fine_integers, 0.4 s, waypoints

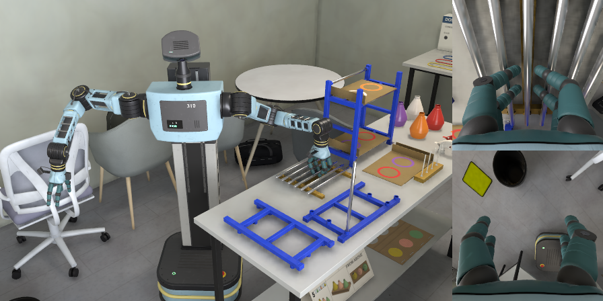R 251 -559 -6, 8 -15 -99, -100 0 -8, 112, tips 19 -66 131, 19 66 131, -19 66 131, -19 -66 131. L 87 583 26, 0 0 -100, -70 -71 0, 20, tips 19 18 131, 19 -18 131, -19 -18 131, -19 18 131. Base. Camera 1833 323 1063, -88 -8 -47, -7 100 -4
25108,-55948,-576,21724,-21895,2529,11170,1857,-6591,13113,1857,6585,13115,-1857,6577,13118,-1857,-6572,13120,8675,58314,2614,-29020,11957,-13,1977,1862,1788,13116,1857,-1808,13057,-1857,-1830,13078,-1857,1775,13110,0,0,0

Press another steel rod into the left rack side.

25114,-55929,-547,21724,-21895,2513,11170,1857,-6583,13117,1857,6567,13123,-1857,6567,13123,-1857,-6567,13123,8722,58253,2617,-29017,12096,39,0,1862,852,13118,1857,-1133,13056,-1857,-1104,13078,-1857,866,13111,-28,20,4
